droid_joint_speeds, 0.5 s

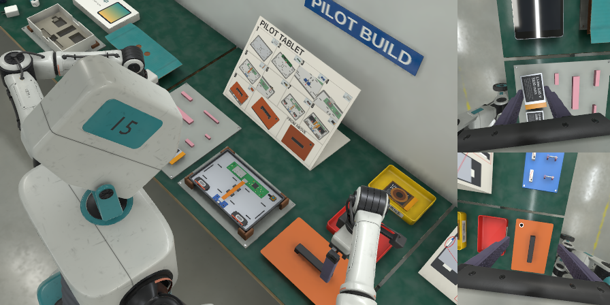R joints 104 51 -98 89 -81 94 -59, 502 -301 165, 0 0 -100, -99 -12 0, 128. L joints 74 86 -81 110 86 -84 126, 371 446 54, 1 1 -100, 98 20 1, 57. Torso joints 354. Base. Camera -70 -549 1313, 37 47 -80, 80 -60 3

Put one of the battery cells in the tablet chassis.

[0.00, 0.00, 0.00, 0.00, 0.00, 0.00, 0.00, 0.00, 0.07, -0.13, 0.09, 0.10, 0.03, -0.16, 0.06, 0.63, 0.000, 0.000, 0.000, 0.000]
